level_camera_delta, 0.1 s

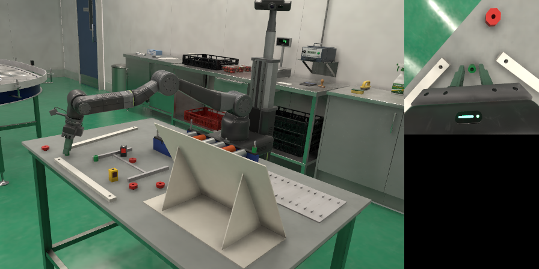R -541 544 1356, -25 97 -2, -9 0 100, 33. Base. Camera 569, 2 31 95, 100 -6 0

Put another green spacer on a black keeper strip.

R500508500500500500500 B500500500
